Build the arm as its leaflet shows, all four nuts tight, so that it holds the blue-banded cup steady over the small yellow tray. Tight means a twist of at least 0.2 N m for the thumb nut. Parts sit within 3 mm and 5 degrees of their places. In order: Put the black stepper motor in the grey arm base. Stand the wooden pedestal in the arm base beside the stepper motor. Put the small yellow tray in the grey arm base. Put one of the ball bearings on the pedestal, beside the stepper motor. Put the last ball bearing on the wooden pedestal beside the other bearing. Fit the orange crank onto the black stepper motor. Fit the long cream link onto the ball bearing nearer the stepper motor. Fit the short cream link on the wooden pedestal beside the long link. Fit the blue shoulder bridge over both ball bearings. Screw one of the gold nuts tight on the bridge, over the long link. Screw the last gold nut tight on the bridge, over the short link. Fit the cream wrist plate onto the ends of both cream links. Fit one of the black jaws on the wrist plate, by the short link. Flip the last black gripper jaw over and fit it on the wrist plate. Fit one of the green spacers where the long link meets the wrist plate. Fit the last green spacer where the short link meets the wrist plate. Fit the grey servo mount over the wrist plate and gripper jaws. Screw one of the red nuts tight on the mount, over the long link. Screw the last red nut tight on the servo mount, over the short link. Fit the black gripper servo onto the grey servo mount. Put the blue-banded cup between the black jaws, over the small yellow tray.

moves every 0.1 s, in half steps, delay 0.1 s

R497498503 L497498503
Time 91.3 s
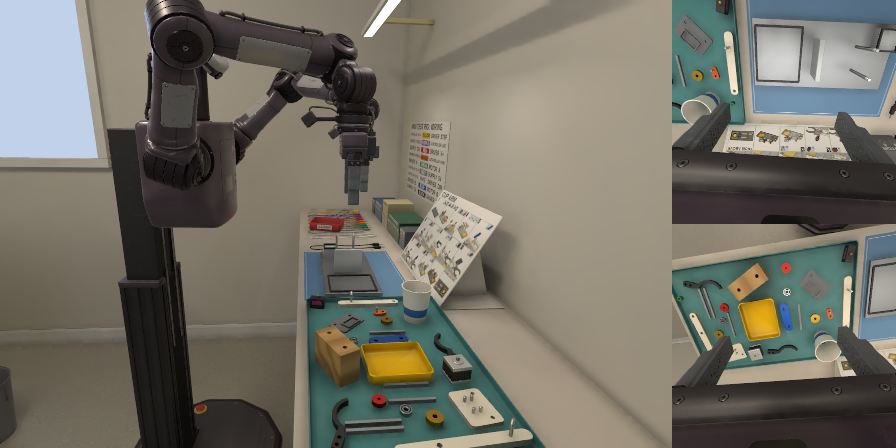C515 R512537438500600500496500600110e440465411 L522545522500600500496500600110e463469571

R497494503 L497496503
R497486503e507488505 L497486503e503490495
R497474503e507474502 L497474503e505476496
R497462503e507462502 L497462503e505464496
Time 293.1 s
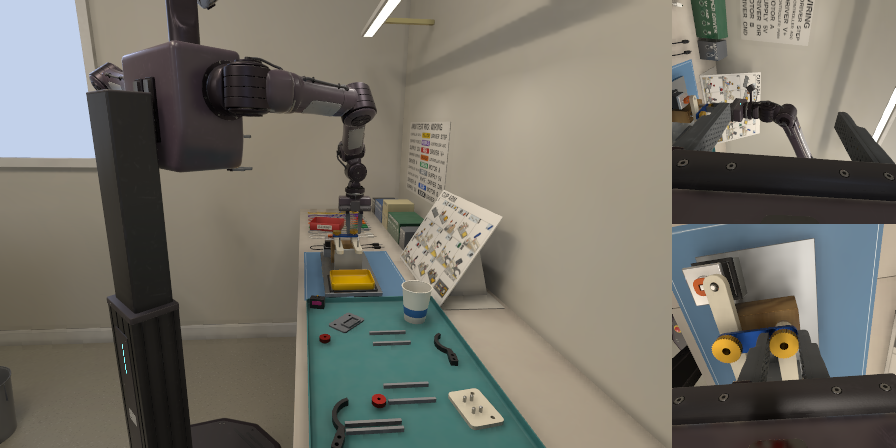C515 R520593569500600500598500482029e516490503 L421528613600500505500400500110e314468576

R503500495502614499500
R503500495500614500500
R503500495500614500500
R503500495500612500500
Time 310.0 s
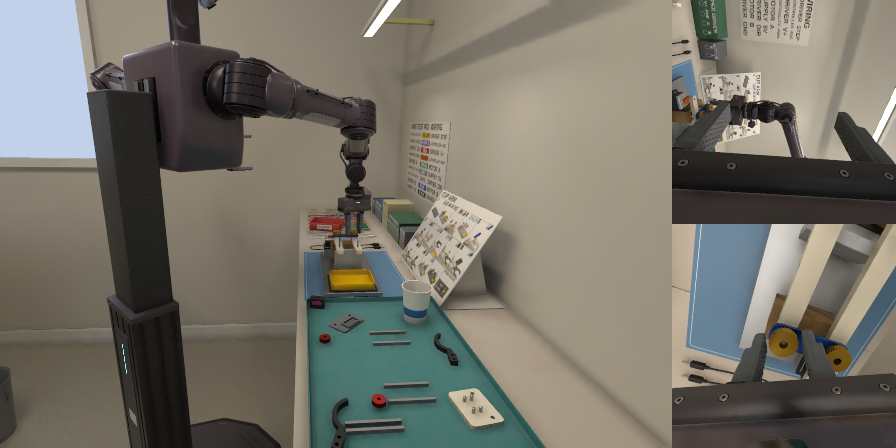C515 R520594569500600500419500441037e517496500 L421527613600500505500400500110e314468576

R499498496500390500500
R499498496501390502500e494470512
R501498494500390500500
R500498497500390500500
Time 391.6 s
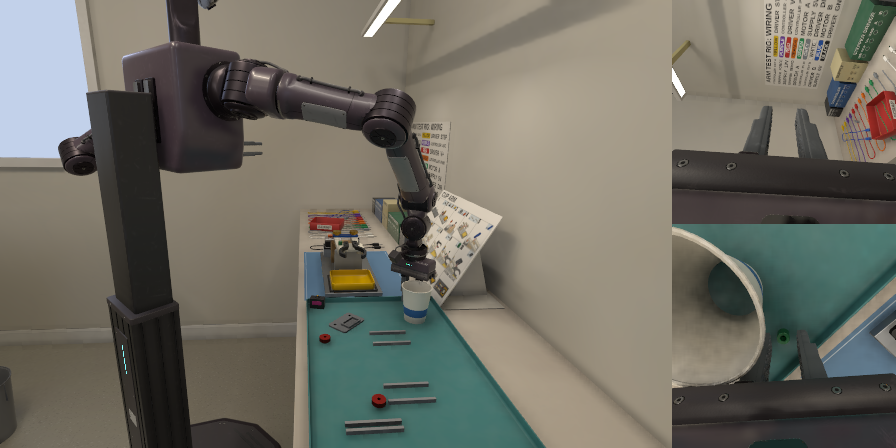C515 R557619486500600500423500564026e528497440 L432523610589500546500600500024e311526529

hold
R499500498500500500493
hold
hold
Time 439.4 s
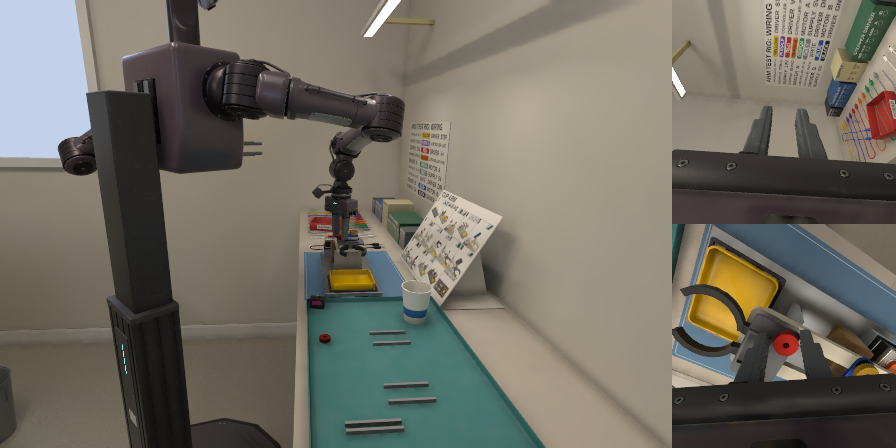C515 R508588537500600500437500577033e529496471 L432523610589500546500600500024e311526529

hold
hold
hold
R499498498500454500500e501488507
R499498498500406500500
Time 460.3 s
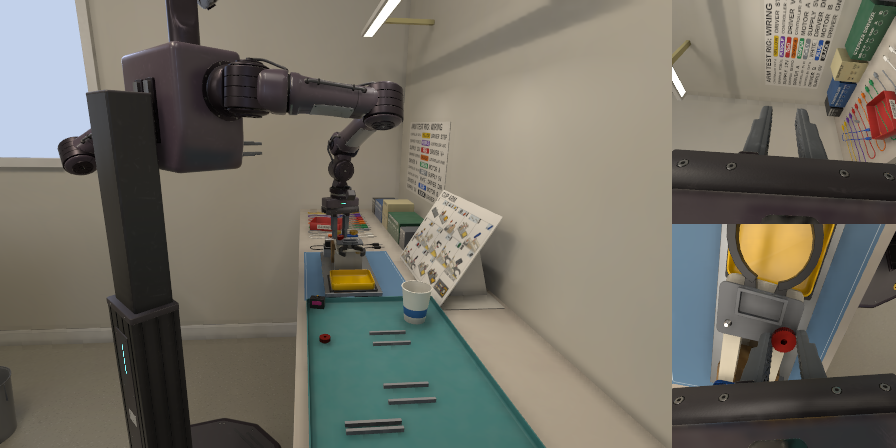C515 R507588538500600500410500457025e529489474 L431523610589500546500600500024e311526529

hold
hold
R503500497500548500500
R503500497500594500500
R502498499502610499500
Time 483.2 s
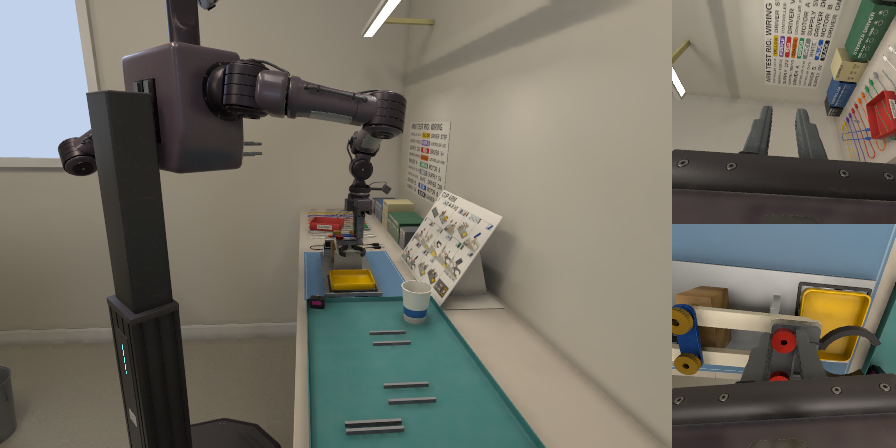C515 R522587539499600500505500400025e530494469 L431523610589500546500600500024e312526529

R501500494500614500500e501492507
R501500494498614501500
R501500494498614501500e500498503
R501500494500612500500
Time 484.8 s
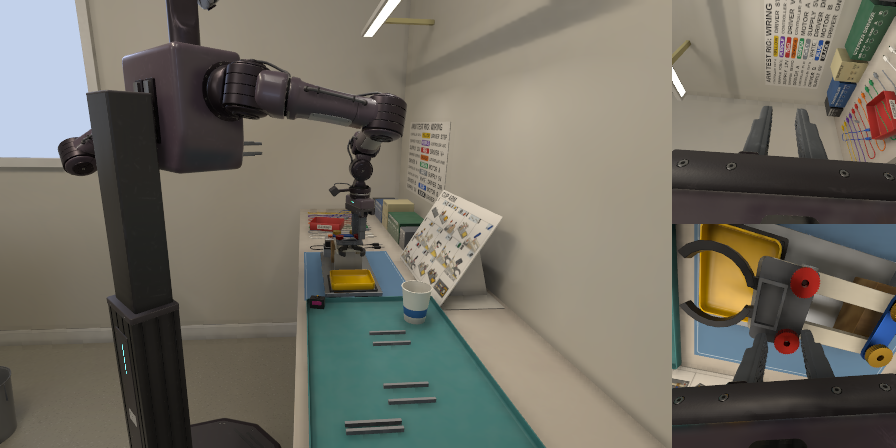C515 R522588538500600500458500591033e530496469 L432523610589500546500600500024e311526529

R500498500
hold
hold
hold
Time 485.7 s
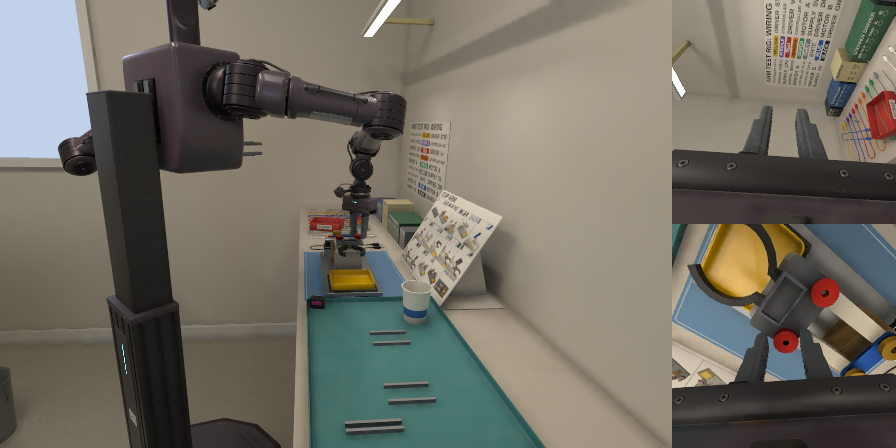C515 R522588539500600500421500562033e530495469 L432523610589500546500600500024e311526529

R500498500500382500500
R499498498500382500500
R499498498502384499500e500478513
R499498498501384502500
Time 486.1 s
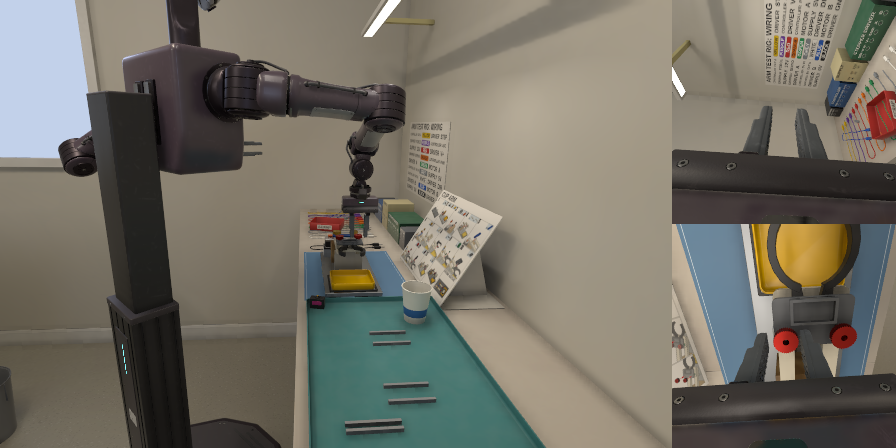C515 R522588539500600500403500477033e530491471 L432523610589500546500600500024e311527529

R499498498500384500500
R499500498502384499500e499480511
R499500498500384500500
R499498498500382500500
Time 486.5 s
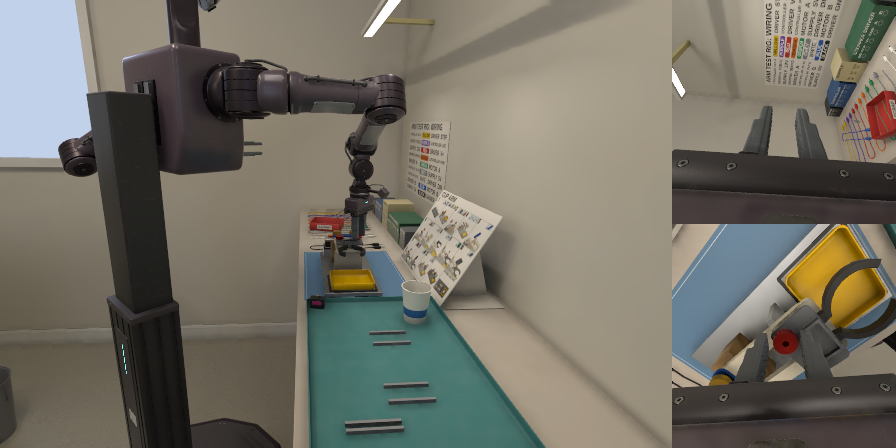C515 R522588539500600500466500406033e530485474 L432523610589500546500600500024e311527529

R499498498501384502500e497474513
R499498496500384500500
R500498497502384499500
R499500498503384500500
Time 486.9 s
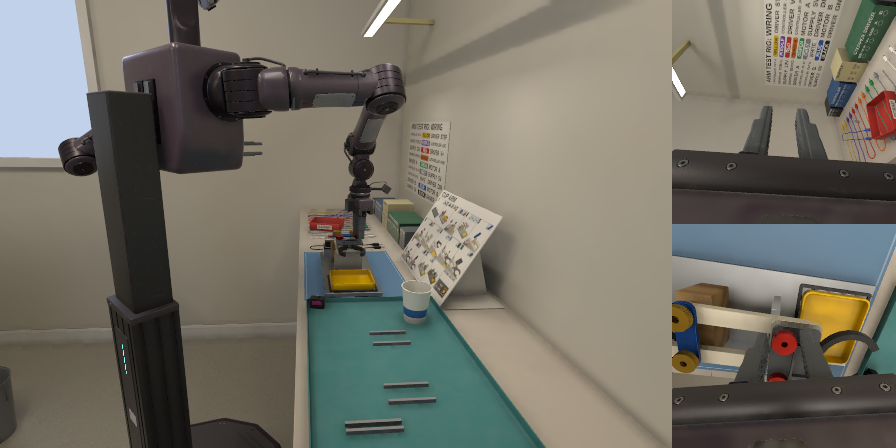C515 R522588539500600500541500409033e529480476 L432523610589500546500600500024e311527529

R499498498501384502500
R499498498500384500500e496484511
R499498498502382499500e498498507
R497500497500382500500e500500503
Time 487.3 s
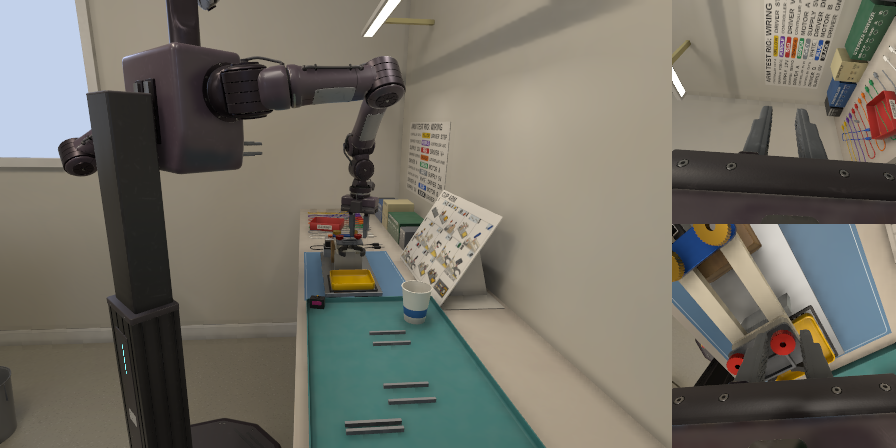C515 R522588539500600500597500474033e529476478 L432523610589500546500600500024e311527529

R499500496500384500500e500504503
R500498497500384500500e500500500
R500498497501384502500e500500500
R499498498501382502500
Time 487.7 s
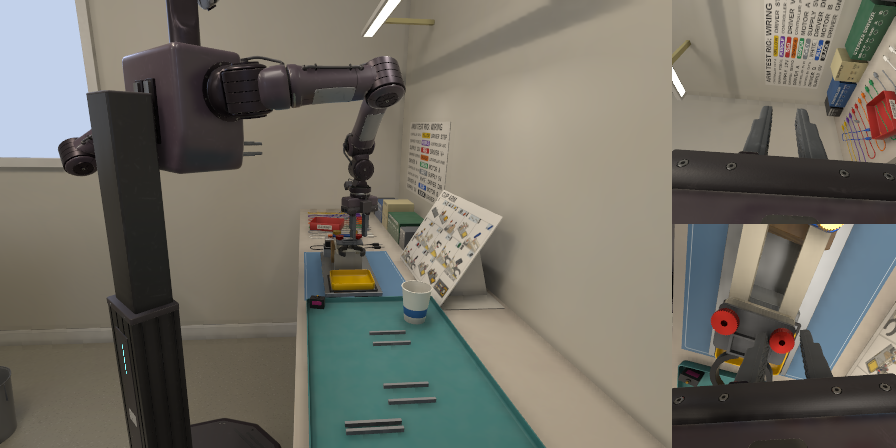C515 R522588539500600500581500559033e529476478 L432523610589500546500600500024e311527529

R499498498502384499500
R499500498502392499493
R499498498500432500500
R500498497500476500500
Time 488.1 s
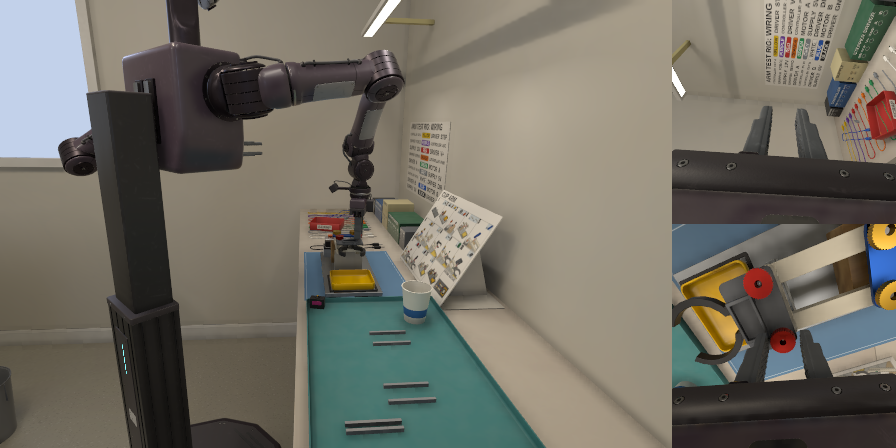C515 R522588539500600500510500599033e527472480 L432523610589500546500600500024e311527529

hold
R500500497500500500493
hold
hold
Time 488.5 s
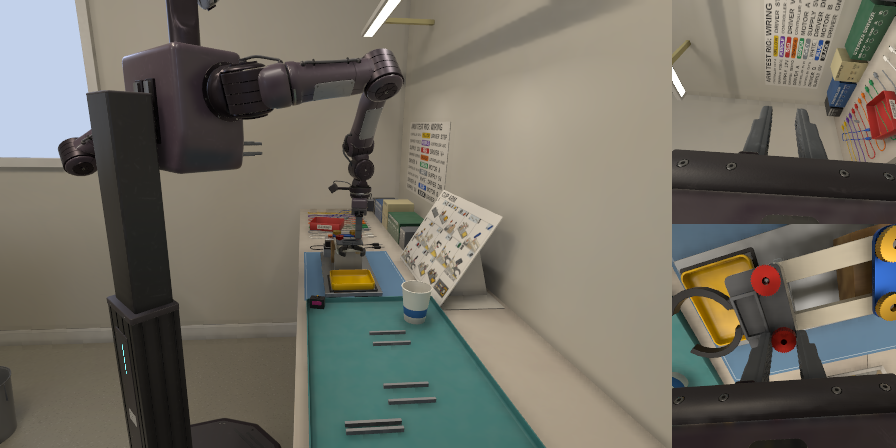C515 R522588539500600500508500600025e527472480 L432523610589500546500600500024e311527529

hold
R499498498500550500500
R499498498500598500500
R499500498500612500500
R499500498500612500500
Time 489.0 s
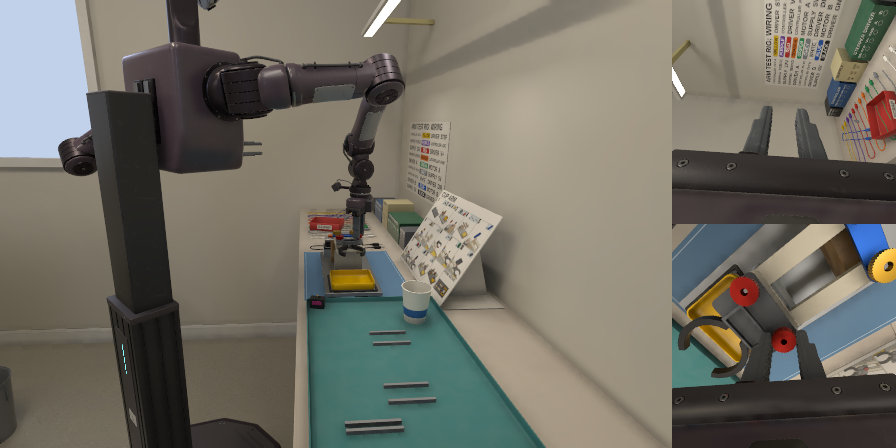C515 R522588539500600500553500585025e528475478 L432523610589500546500600500024e311527529

R499498498500614500500
R499500498500616500500
R500500500500616500500e502522493
R500498500500614500500
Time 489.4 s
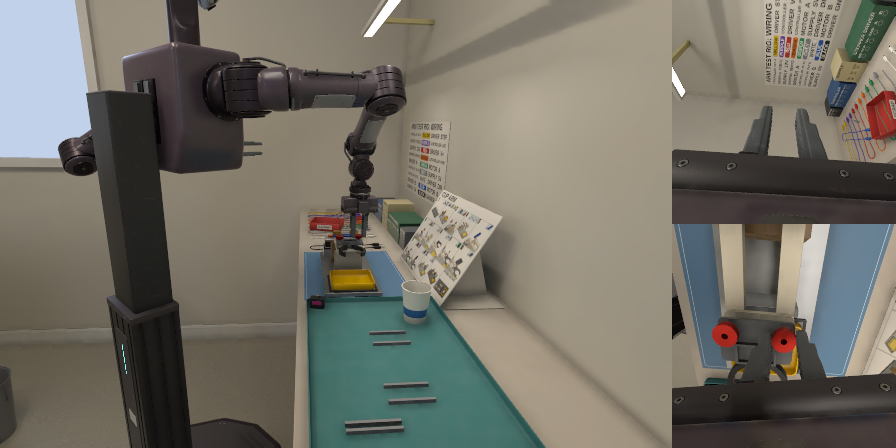C515 R522588539499600500600501504025e530482475 L432523610589500546500600500024e311527529

R499500498500614500500
R499500498500614500500
R499498498500614500500e501518494
R499498498500614500500
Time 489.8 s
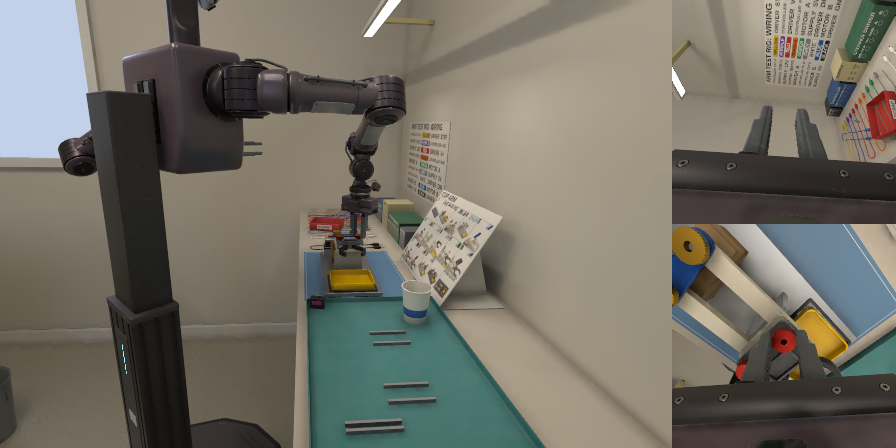C515 R522588539499600500575501434025e530486473 L432523610589500546500600500024e311527529

R499500498500614500500
R499500498500614500500
R499500498500614500500
R499498498500614500500e498516501
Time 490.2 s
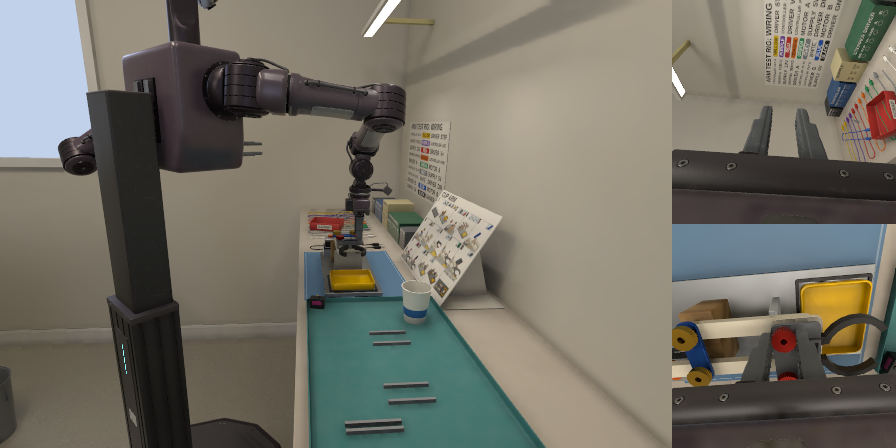C515 R522588539499600500499500400025e530491471 L432523610589500546500600500024e312526529

R499498498500616500500
R499498498500614500500
R499498498500614500500e500504503
R499498498500614500500e499498506
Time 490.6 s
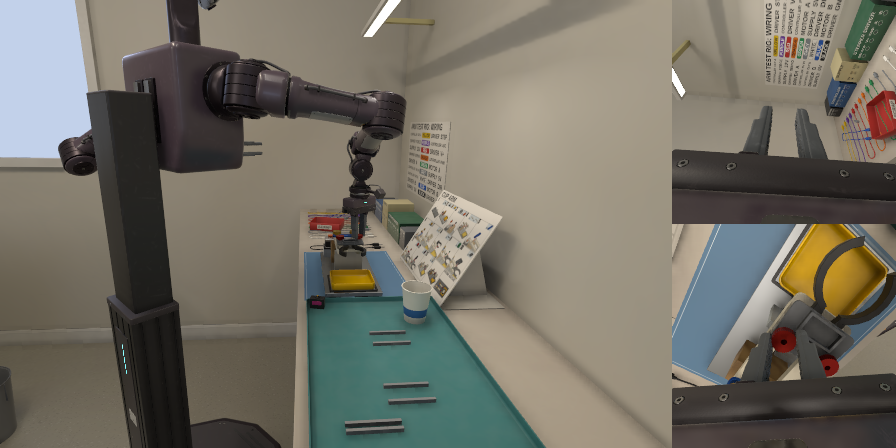C515 R522588539500600500423500437025e530495470 L432523610589500546500600500024e311526529

R499498498500614500500e500500503
R500500497500614500500e499498506
R500498497500614500500
R497498497500614500500e500498503
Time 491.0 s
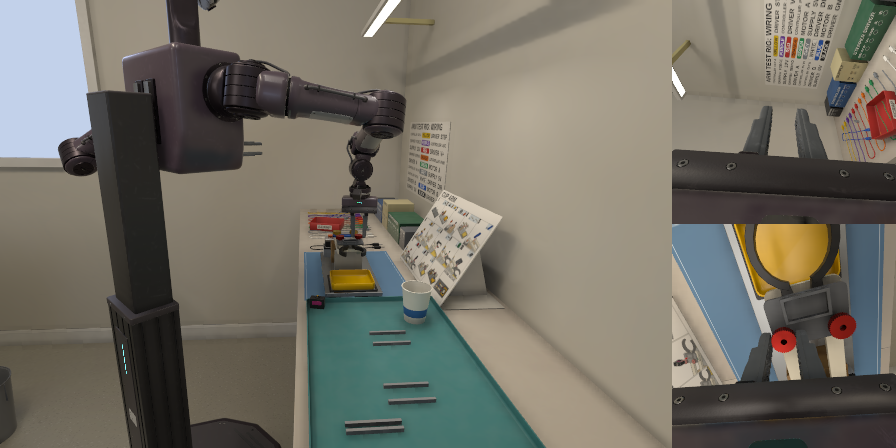C515 R522588539500600500402500518025e530494470 L432523610589500546500600500024e311527529

R497500497500616500500e500496503
R499498498500606500510
R499498498501566502508
R499500498501524502500
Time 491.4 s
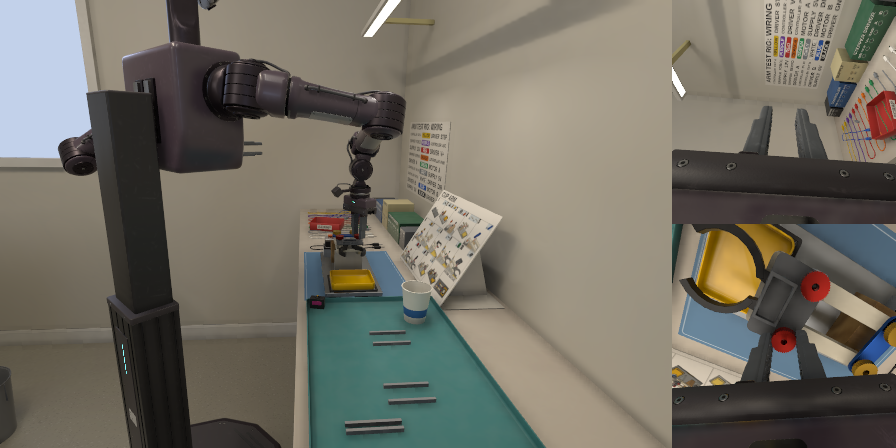C515 R522588539500600500444500583025e530495470 L432523610589500546500600500024e311526529

hold
R499498498
hold
hold
hold
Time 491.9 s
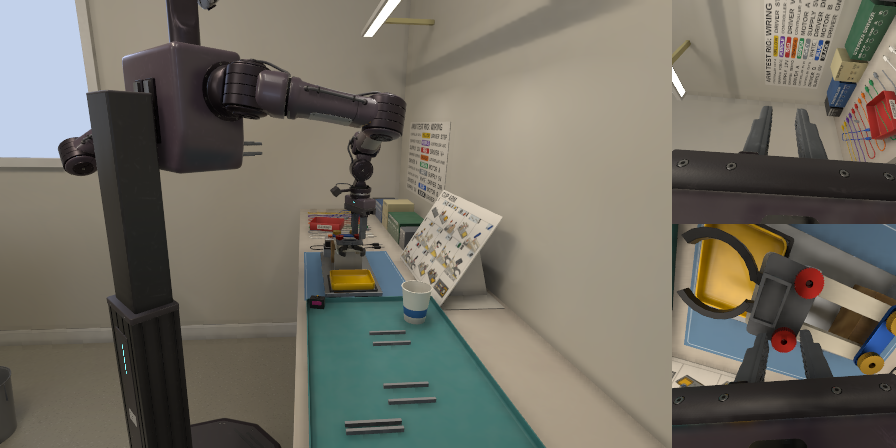C515 R522588539499600500448500585033e530496470 L432523610589500546500600500024e311526529

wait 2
R500498497500454500500
R500498497500406500500e502480509
R499500498500390500500
R499498498502390499500
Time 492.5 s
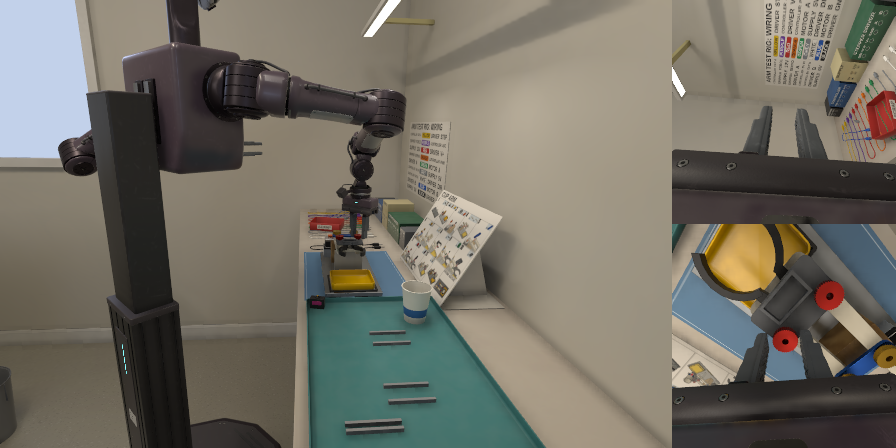C515 R523588539499600500416500554033e530494470 L432523610589500546500600500024e311527529

R497498497502390499500
R499500496500390500500e499482508
R499498498500390500500
R499498498500390500500e499474511
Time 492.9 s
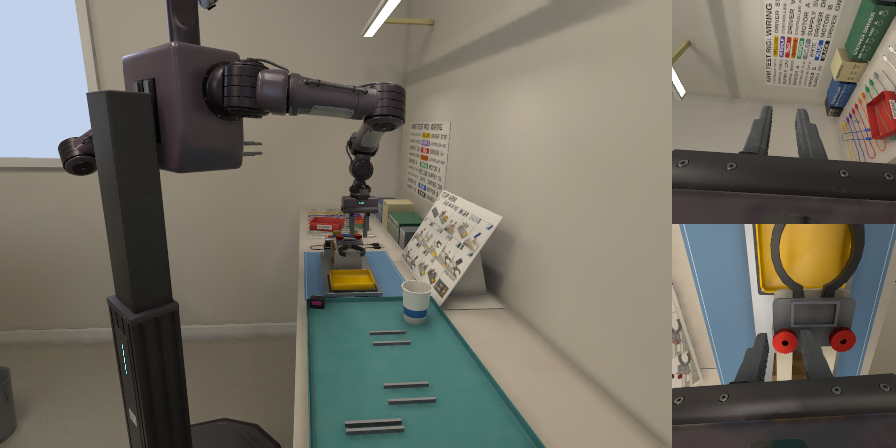C515 R522588539500600500404500473033e530490471 L432523610589500546500600500024e311526529

R500500497500390500500
R499498498502390499500
R497498497500390500500
R499498498500390500500e498476514
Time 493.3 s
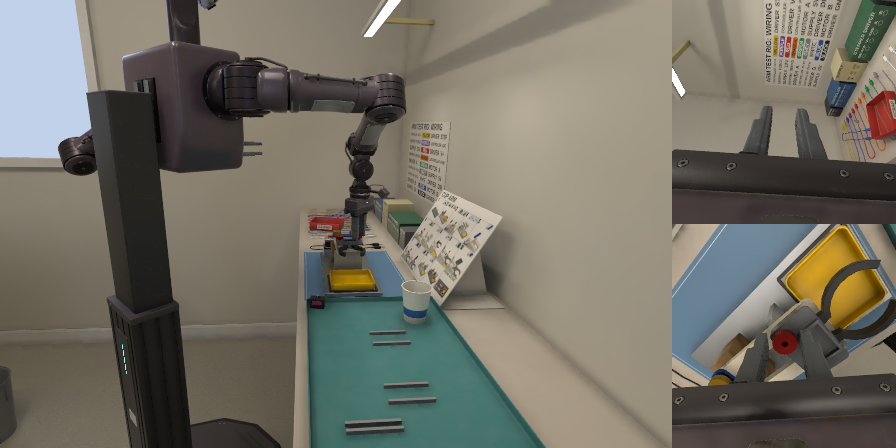C515 R522588539500600500455500410033e530485473 L432523610589500546500600500024e312526529

R500500497500390500500
R499498498501390502500
R499498498501390502500e496476514
R500498497502390499500
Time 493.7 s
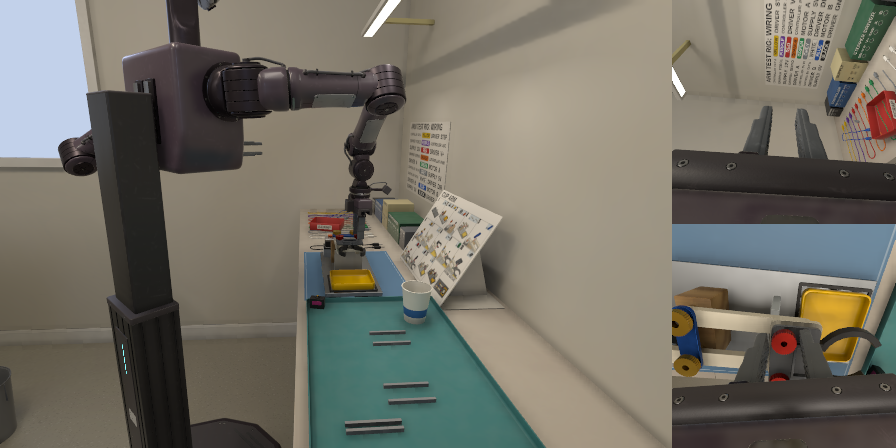C515 R522588539499600500546500411033e529479476 L432523610589500546500600500024e311526529

R500498497502390499500
R499500498500390500500e498494507
R499498498500390500500e500504503
R497500497501398502493
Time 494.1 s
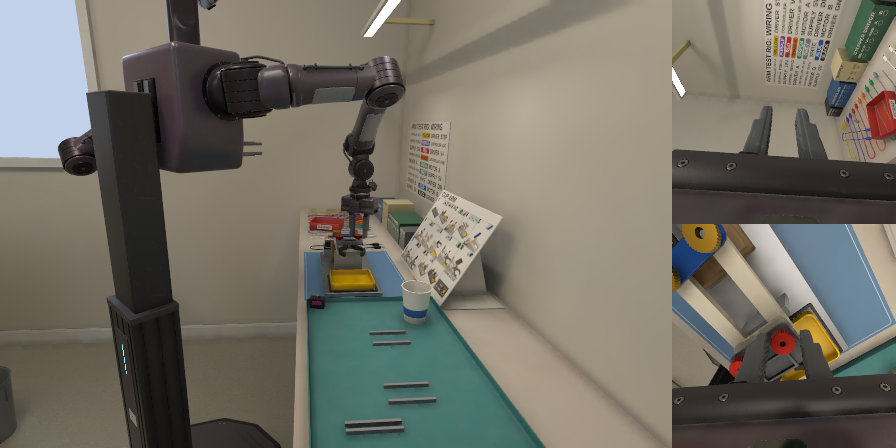C515 R522588539500600500594500465033e529476478 L431523610589500546500600500024e311526529

R500498497501436502500
R499498498
hold
R499500496500500500493
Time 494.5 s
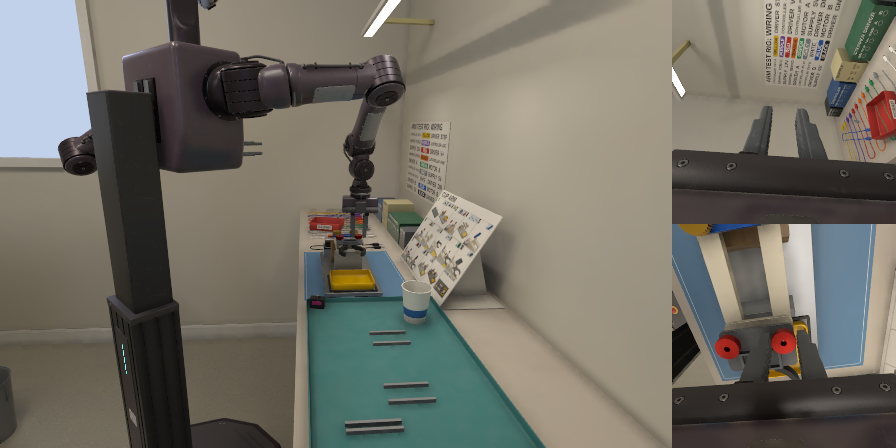C515 R522588539499600500600501503026e528476478 L432523610589500546500600500024e311526529

hold
R500500497500500500493
R500500497499500498504
hold
hold
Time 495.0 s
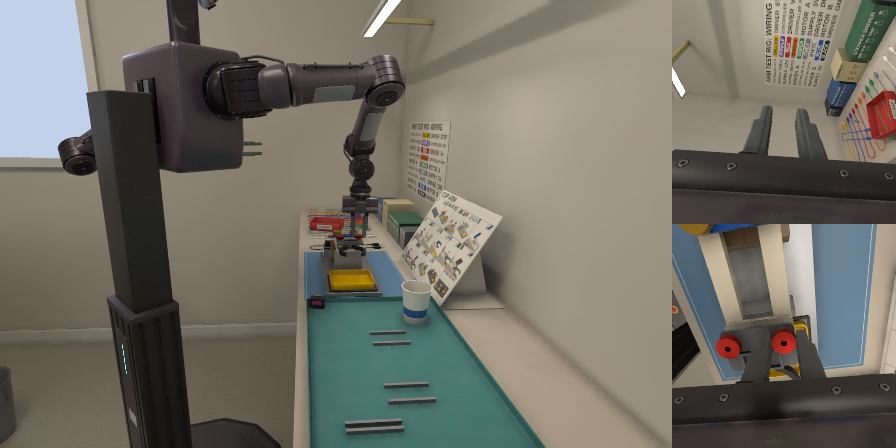C515 R522588539499600500600501503025e528476478 L432523610589500546500600500024e311526529

hold
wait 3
R500500497502548499500
R500500497500594500500
R500500497500610500500
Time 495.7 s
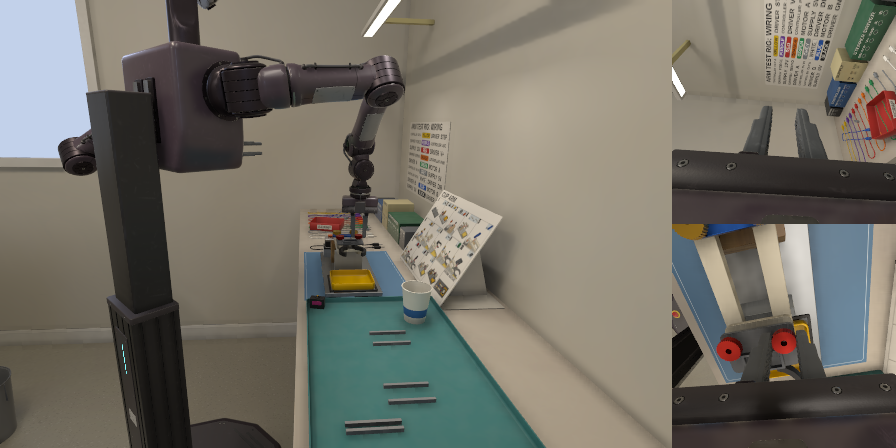C515 R522588539500600500598500479025e529478476 L431523610589500546500600500024e311526529

R500500497500612500500
R500500497500612500500
R500500497499612498500
R500500497499612498500
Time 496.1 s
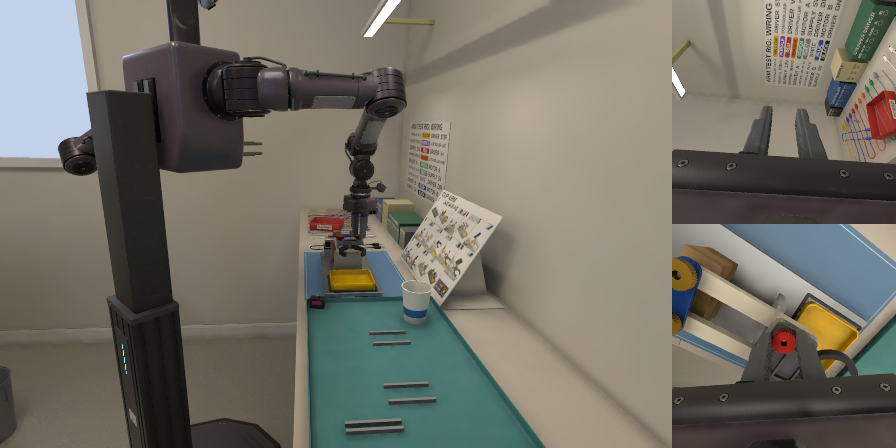C515 R522588539499600500558501418025e530483474 L432523610589500546500600500024e311526529

R499500496500610500500e500518497
R499500496498610501500
R499500496498612501500
R499500496500612500500
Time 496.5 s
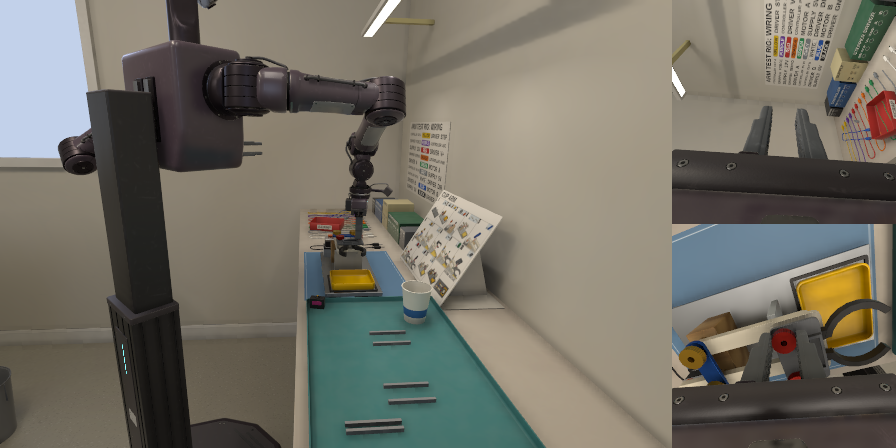C515 R523588539500600500478500403025e530488472 L432523610589500546500600500024e312526529

R499500496500612500500e500514497
R499500496498610501500
R499500496498610501500
R498500494500612500500
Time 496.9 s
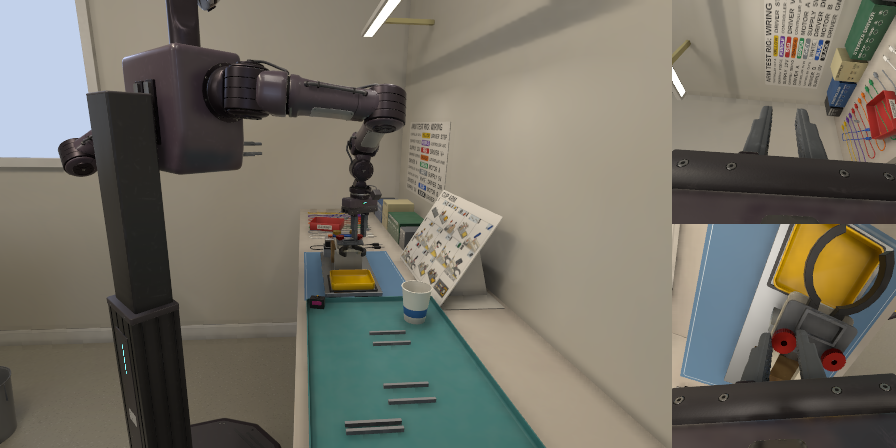C515 R522588539500600500412500452025e530492470 L431523610589500546500600500024e311527529

R496500495500612500500
R497500497498612501500e498502504
R497500497500612503500e499494506
R497500497500610500500
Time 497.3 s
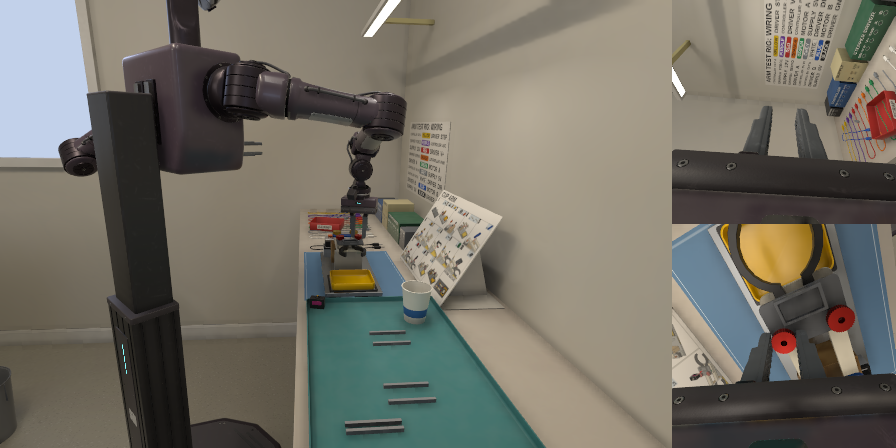C515 R522588539500600500406500534025e530495470 L432523610589500546500600500024e311527529

R497500497500602500510
R497500497501564502508
R499500496501524502500
hold
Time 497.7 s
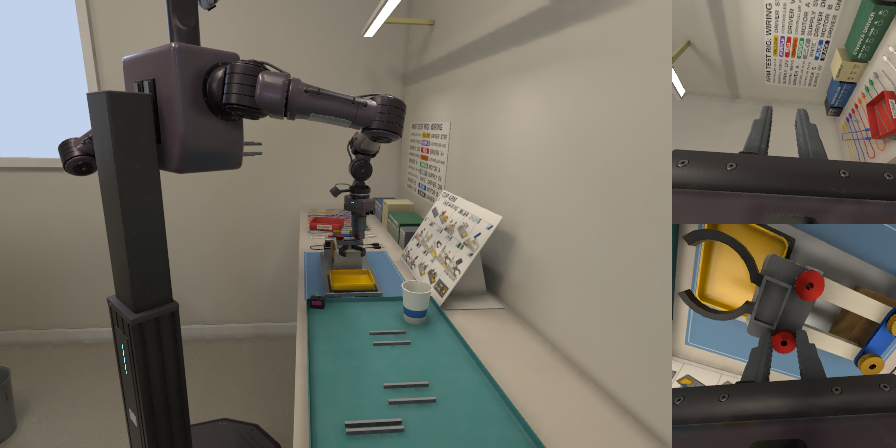C515 R522588538500600500451500587032e530497469 L432523610589500546500600500024e311527529

R500498500500500500500
hold
hold
hold
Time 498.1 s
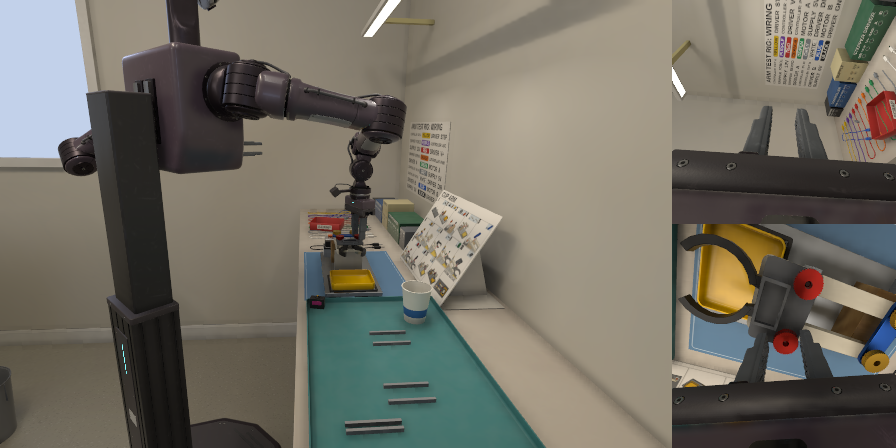C515 R522588538500600500452500588033e530497469 L432523610589500546500600500024e311527529

hold
R499498498500452500500
R499498498500406500500e502480509
R499498498500392500500
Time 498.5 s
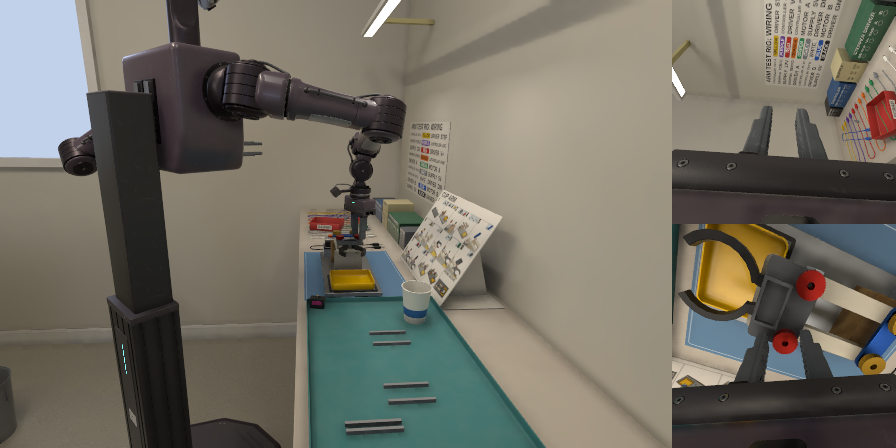C515 R522588539500600500432500573033e530495470 L432523610589500546500600500024e311527529

R498498501500390500500
R498498501500390500500
R499498498502390499500e500480510
R500498497501390502500
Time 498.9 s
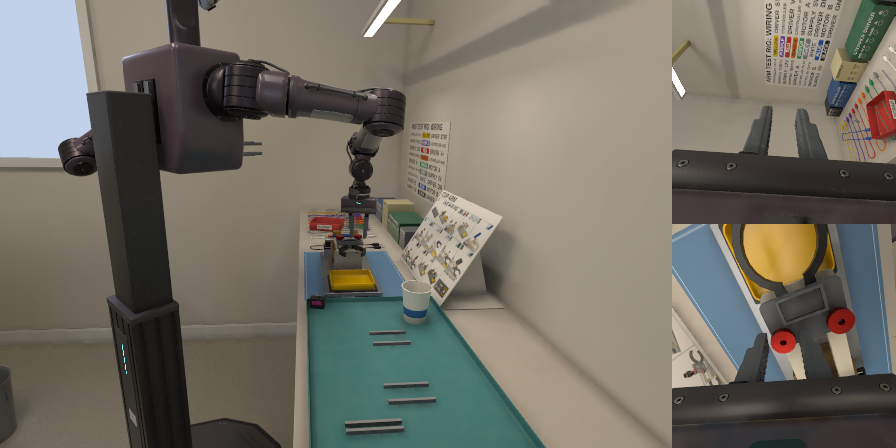C515 R522588539500600500400500509033e530493471 L432523610589500546500600500024e311527529

R500500497500390500500
R499500498502390499500e500480513
R499498498500390500500
R499496498500390500500
